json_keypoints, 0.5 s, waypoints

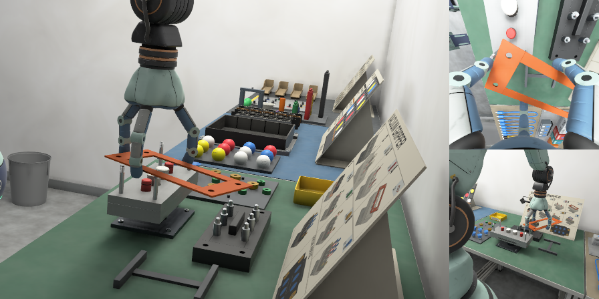R 396 -165 159, 0 0 -100, 79 -62 0, 108, tips 0 -64 147, 52 30 147, -54 30 146. Base. Camera 529 -1017 401, -2 97 -24, 99 4 10
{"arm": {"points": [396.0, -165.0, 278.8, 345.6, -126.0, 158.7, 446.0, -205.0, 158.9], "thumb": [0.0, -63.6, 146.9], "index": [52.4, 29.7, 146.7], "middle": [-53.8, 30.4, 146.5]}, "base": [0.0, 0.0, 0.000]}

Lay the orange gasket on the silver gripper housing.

{"arm": {"points": [400.0, -84.4, 301.0, 375.2, -33.5, 181.0, 423.1, -136.0, 181.1], "thumb": [0.0, -62.2, 147.0], "index": [49.8, 28.5, 147.3], "middle": [-51.8, 28.5, 146.5]}}
